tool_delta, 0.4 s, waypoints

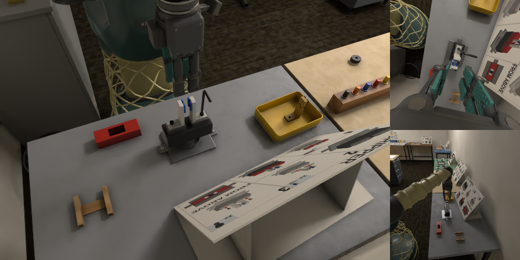R -25 374 391, 0 100 0, 39 0 -92, 32. Camera 601, 0 81 58, 100 0 0

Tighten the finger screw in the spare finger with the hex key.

R512501501500500451500
